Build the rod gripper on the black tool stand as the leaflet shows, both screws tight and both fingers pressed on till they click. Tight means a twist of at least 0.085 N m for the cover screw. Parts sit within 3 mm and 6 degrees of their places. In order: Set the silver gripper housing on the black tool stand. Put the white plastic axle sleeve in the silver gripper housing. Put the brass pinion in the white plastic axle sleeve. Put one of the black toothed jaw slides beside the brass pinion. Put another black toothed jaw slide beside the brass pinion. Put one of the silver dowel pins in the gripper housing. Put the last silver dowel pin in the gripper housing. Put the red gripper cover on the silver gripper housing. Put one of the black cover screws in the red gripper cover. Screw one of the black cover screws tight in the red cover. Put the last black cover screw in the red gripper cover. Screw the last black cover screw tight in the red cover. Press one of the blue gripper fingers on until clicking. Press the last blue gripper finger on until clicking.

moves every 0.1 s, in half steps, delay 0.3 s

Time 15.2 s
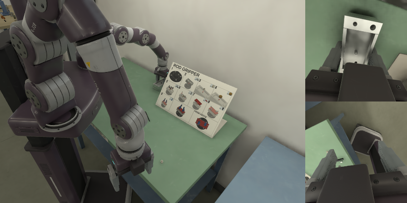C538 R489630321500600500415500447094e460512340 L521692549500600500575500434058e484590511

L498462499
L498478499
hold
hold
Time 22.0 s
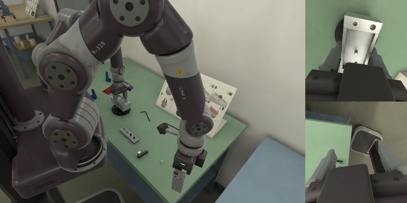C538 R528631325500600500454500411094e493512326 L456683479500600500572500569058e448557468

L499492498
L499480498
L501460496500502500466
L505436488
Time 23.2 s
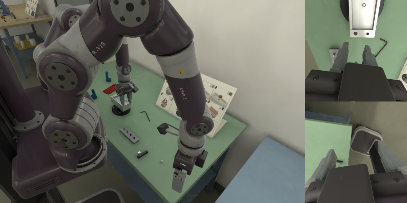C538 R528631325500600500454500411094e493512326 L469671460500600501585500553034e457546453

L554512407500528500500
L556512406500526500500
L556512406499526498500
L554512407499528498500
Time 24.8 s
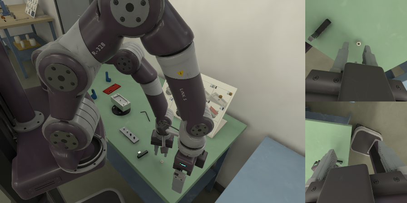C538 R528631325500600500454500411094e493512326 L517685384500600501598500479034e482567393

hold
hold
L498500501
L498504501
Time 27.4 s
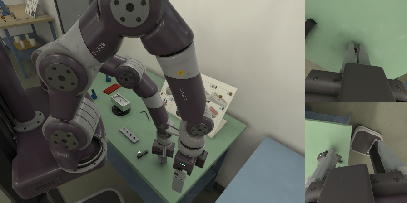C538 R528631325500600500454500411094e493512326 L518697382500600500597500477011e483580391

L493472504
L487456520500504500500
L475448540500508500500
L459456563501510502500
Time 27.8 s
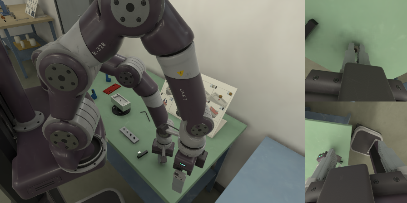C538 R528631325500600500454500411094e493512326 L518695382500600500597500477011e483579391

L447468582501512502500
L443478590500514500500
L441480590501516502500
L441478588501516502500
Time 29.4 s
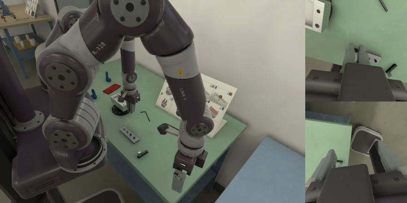C538 R528631325500600500454500411094e493512326 L474673450500600500581500441011e466548442

L445484587502514501500
L452504577502512501500
L462524558502510501500
L478532533
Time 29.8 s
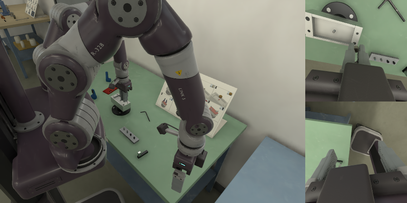C538 R528631325500600500454500411094e492513326 L462668469501600499574499432011e452544456

L491528513502502499500
L499514502
hold
L498498499500500500500
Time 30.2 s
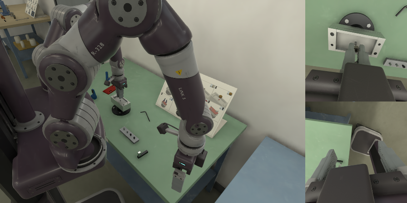C538 R528630325500600500454500411094e492513326 L456673480500600500570500428011e446549464

hold
hold
L498502499
L497504497
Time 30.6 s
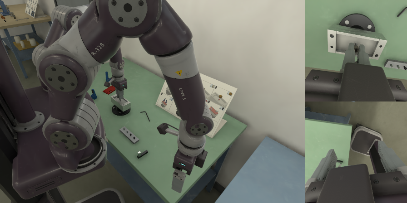C538 R528631325500600500454500411094e492513326 L455675480500600500569500428011e446550465

L497506497
L498508499
L498510499
L498510499
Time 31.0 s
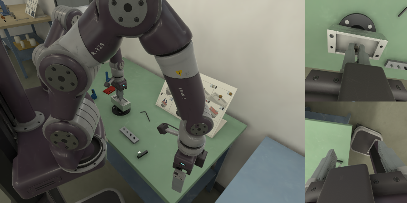C538 R528631325500600500454500411094e492513326 L455676480500600500569500428011e446551465

L498508499
hold
hold
hold
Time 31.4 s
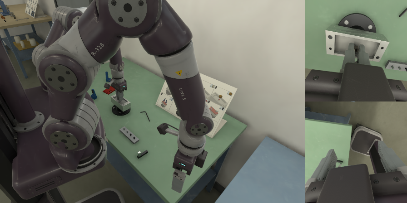C538 R528631325500600500454500411094e492513326 L455678479500600500569500428011e446553466

L498502501
L498506501
L498508501
hold
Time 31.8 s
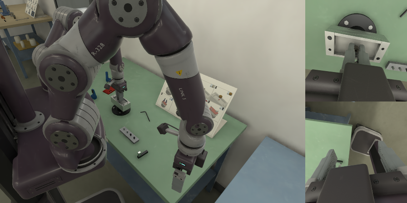C538 R528631325500600500454500411094e492513326 L455678479500600500569500428011e446553466

L500502500
L499502498500500500510
L498502499500500500508
L498500501
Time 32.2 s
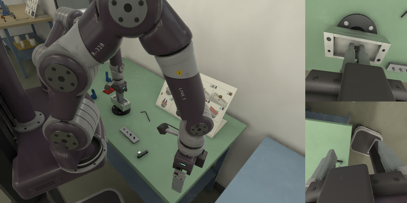C538 R528631325500600500454500411094e492513326 L455680480500600500569500428011e446555467

hold
L499496498
L498486499
L496472499500500500525
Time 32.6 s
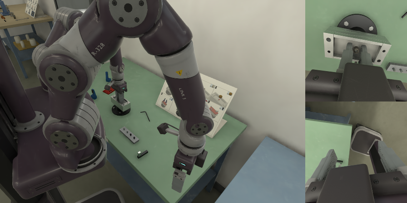C538 R528631325500600500454500411094e492513326 L455680480500600500569500428019e447555467

L480458503
L456454507500498500500
L429474513
L405498517500496500500
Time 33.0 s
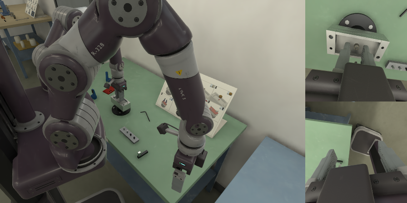C538 R528631325500600500454500411094e492513326 L454676480500600500569500428042e446552466

L396512520500494500500
L395514518
L395514518500496500500
L395514518500494500500
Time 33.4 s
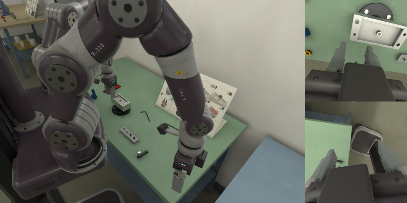C538 R528631325500600500454500411094e492513326 L438672483500600500571500430044e434547469

L396514520500494500500
L395516518
L395518518502496501500
L401524516502494501500
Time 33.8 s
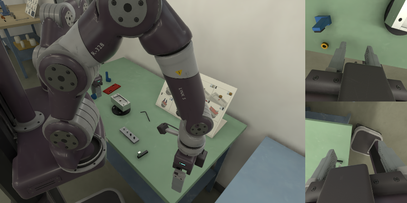C538 R528631325500600500454500411094e492513326 L415675487500600499574499432044e416549474

L424544512
L453560508
L476552504
L492534502
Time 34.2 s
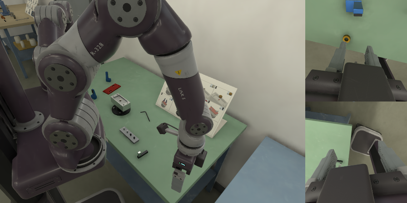C538 R527630325500600500454500411094e492513326 L394680491501600500576499435044e398554477

L499516498
hold
L499498498500498500500
hold
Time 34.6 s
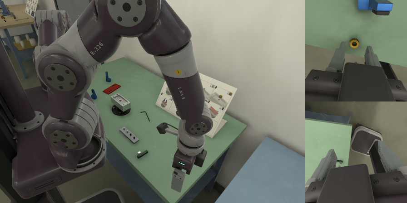C538 R527630325500600500454500411094e492513326 L389690492500600500576500435044e392565479

hold
hold
hold
L501498498
L501500496
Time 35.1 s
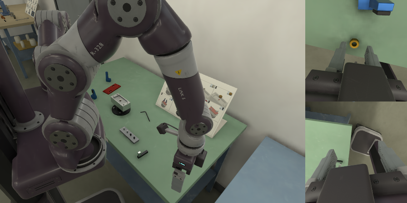C538 R527630325500600500454500411094e492513326 L389691492500600500576500435044e392565479

hold
L501498498
hold
hold
L496504501
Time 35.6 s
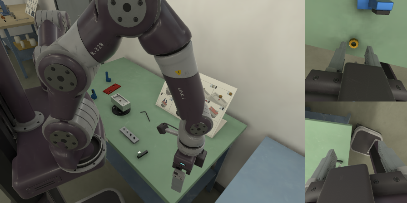C538 R527630325500600500454500411094e492513326 L390691491500600500576500435044e392565479

L494512502
L494520502
L496522501502500499500
L498520501
L500512500
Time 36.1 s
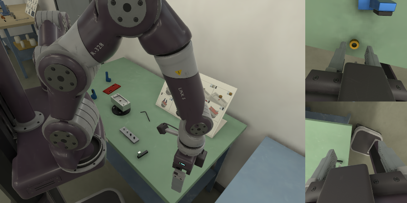C538 R527630325500600500454500411094e492513326 L389692492500600499576500435044e392567479

L499506498
L499500498
hold
L499498498500500500460
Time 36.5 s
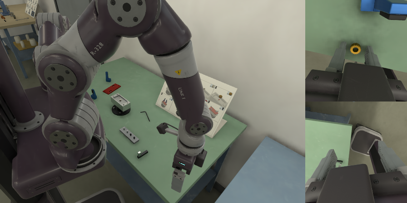C538 R527630325500600500454500411094e492513326 L389697492500600500576500436044e392571480

L499498498500500500460
L499498498500500500462
hold
hold
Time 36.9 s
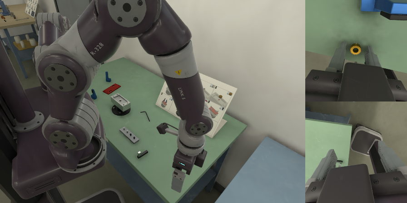C538 R527630325500600500454500411094e492513326 L389697492500600500576500435038e391571480

hold
L500486500
L502470499
L514446496
L529432492500502500500
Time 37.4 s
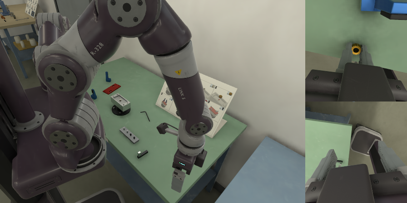C538 R527630325500600500454500411094e492513326 L389697492500600500576500435020e391571480

L558440485500504500500
L587456479500504500500
L600466478498504501500
Re502500499 L602470479498506501500e586472475
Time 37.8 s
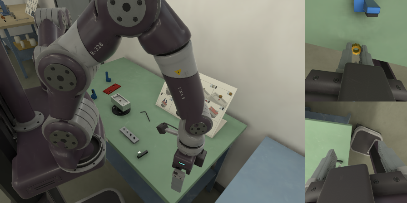C538 R527630325500600500454500411094e492513326 L393685491500600501576501435020e394561478

L603470483e588472464
L601468481498504501500e584472465
L600468480498506501500e581474464
L602468479500506500500
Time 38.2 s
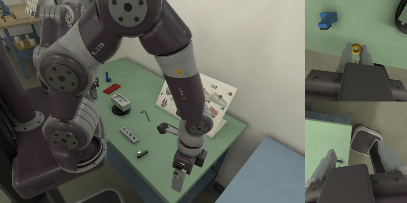C538 R528631325500600500454500411094e492513326 L415678487500600501573501432020e412553477

L604468479499506498500
L600474478
L588496481499504498500
L570516483
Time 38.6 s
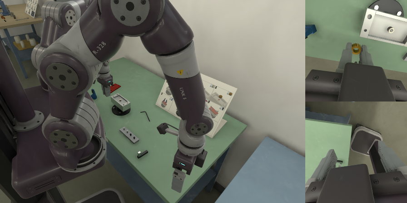C538 R528631325500600500454500411094e493512326 L437671483499600501571501429020e430547469

L539526492499502498500
L514526496
L499516498
L498504499
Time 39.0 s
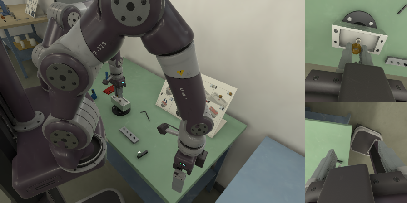C538 R528631325500600500454500411094e493512326 L455672479500600501569501428020e443547463

hold
hold
L501502502493500506500
L501506504486500510500
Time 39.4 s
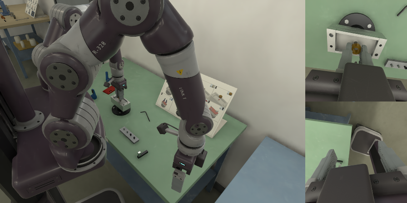C538 R527630325500600500454500411094e493512326 L455675479500600500569500428020e445550464

L501508504482500511500
L499506502484500510500
L498504499491500506500
L497502497
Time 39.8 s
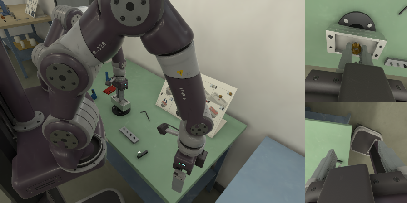C538 R528631325500600500454500411094e493512326 L456676480495600493569498428020e446552465

L497502495
L496502493
L497502495501500498500
L497504497505500495500
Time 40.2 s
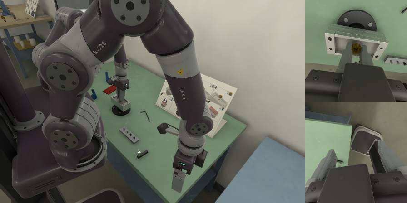C538 R528631325500600500454500411094e493512326 L456677480491599488569497428020e447555467

L497504497511500493500
L499506498514500490500
L499506498514500490500
L499506498510500491500
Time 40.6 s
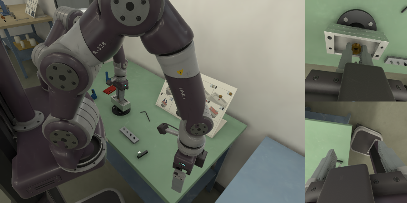C538 R528631325500600500454500411094e493512326 L455677479494599491569498428020e447555467

L499506498505500495500
hold
L498506499500500500500
hold
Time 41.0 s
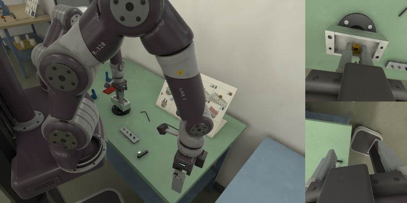C538 R528631325500600500454500411094e493512326 L455677479500600500569500428020e446553465

hold
L499498498
L500492500
L501490502498500499500
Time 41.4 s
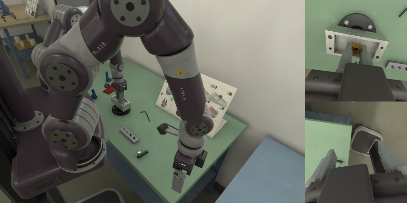C538 R528631325500600500454500411094e493512326 L455677479500600500569500428020e446553465

L501492504494500500500
L499498502488500503500
L498504499486500508500
L499504498
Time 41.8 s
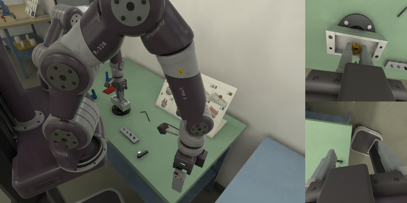C538 R528631325500600500454500411094e493512326 L456676480500600499569499428020e445552465

L497504497
L497502495500500500500
L497500495
L497502497503500497500
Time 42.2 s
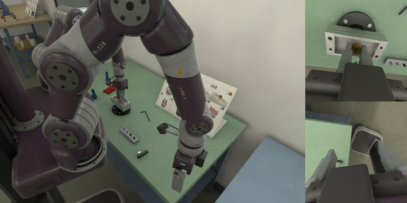C538 R528630325500600500454500411094e493512326 L456677480497600491569496428020e446554467

L498502499507500494500
L498502499511500493500
L499500498513500493500
L499500498512500491500
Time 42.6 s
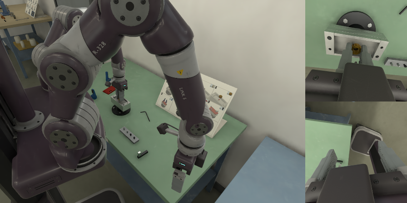C538 R528631325500600500454500411094e493512326 L455677479498600493569496428020e445554467

L498500501511500493500
L496500501507500496500
L498498501
hold
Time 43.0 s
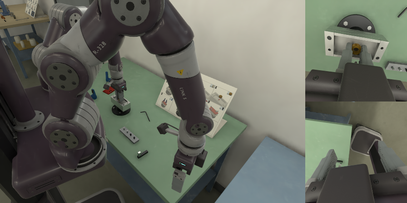C538 R528631325500600500454500411094e493512326 L455678479504600502569498428020e444553464

hold
hold
hold
L498498499
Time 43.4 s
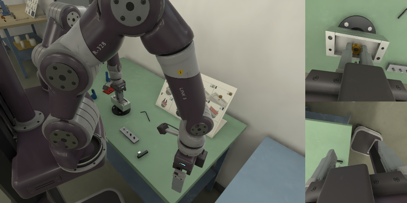C538 R528631325500600500454500411094e493512326 L455678480505600504569499427020e443554462

hold
hold
L498502499
L498506499
L498508499
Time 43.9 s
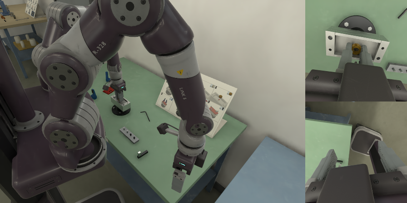C538 R528631325500600500454500411094e493512326 L455678480505600504569499427020e443554462

L498506499
hold
L498500501500500500510
hold
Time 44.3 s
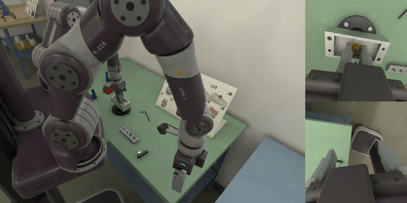C538 R528631325500600500454500411094e493512326 L455679480505600504569499427020e443555462

hold
hold
L498496499
L498486499
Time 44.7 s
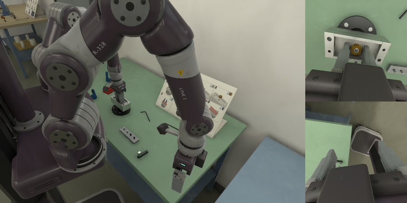C538 R528631325500600500454500411094e493512326 L455680480505600504569499427030e443555463

L496474499500500500503
L483458507500498500500
L463450518500496500500
L436468532500494500500
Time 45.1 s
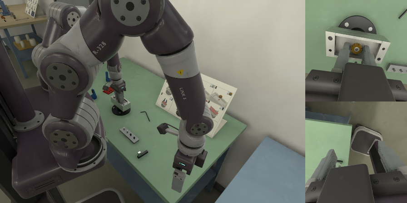C538 R528631325500600500454500411094e493512326 L455678480505600504569499427030e442554463

L414492542499492502500
L404504544499490502500
L404506544499490502500
L403506547499492502500
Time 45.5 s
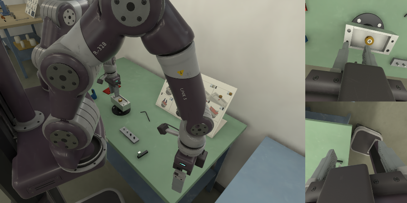C538 R528631325500600500454500411094e493512326 L445670485505600504571499430033e435547464

L403506547499492502500
L402506545499490504500
L402506545501490504500
L405506546501490502500
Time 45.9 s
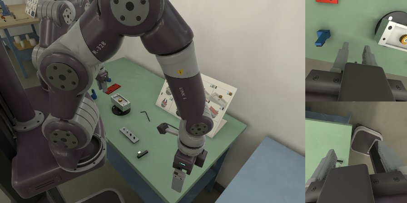C538 R528631325500600500454500411094e493512326 L424671495504600502576498435033e420548470

L403506547499490502500
L403506547499492504500
L405506546501492504500
L405506546501490504500
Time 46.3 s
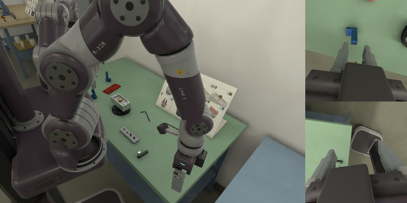C538 R528630325500600500454500411094e493512326 L404673505503600502580498440033e406552475

L405506546499490502500
L405506546499490502500
L407510546501492504500
L423526537501492504500
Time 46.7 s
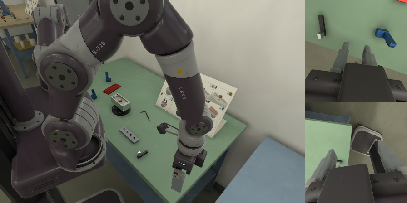C538 R527630325500600500454500411094e493512326 L383674515502600501584499446033e393558478

L443540528501494502500
L469540515
L488530503
L499516498
